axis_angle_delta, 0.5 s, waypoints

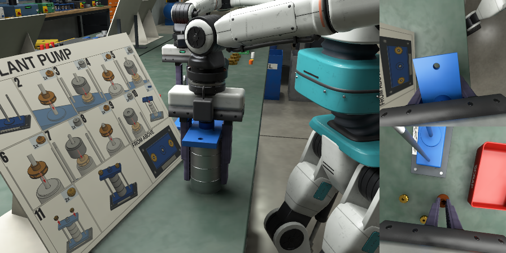R 431 -240 23, 0 0 -100, 92 -38 0, 17. L 475 272 26, 0 0 -100, -92 38 0, 58. Base. Camera 613 889 363, -16 -92 -36, -98 17 0

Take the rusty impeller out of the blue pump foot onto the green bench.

right position: -0.1 0.0 0.0; rotation: -0.23 -0.97 -0.02 0.5; gripper: 6.2
left position: 0.0 0.0 0.2; rotation: 0.59 0.80 0.12 0.1; gripper: 4.8
base: 0.0 0.0 0.0
